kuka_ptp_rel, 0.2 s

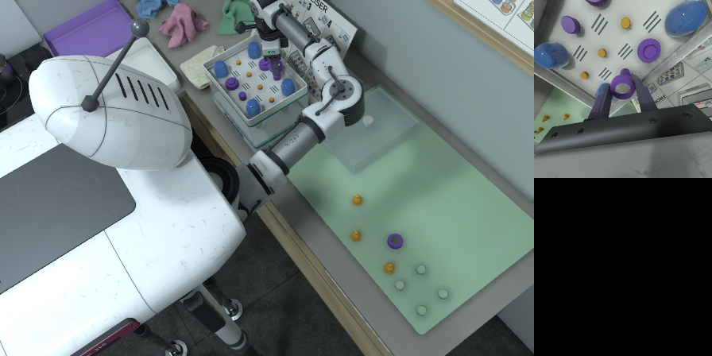R joints 1 98 -88 91 98 -92 124, 633 387 220, 0 0 -100, 56 83 0, 41. Torso joints 662. Base. Camera 175 -487 1261, 19 47 -86, 83 -55 -12

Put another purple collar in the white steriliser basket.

PTP_REL {A1 -0.62, A2 -1.01, A3 -0.92, A4 -0.45, A5 -1.03, A6 0.84, A7 0.02}
GRIP(30.6)
SET_torso({t1 0.9})
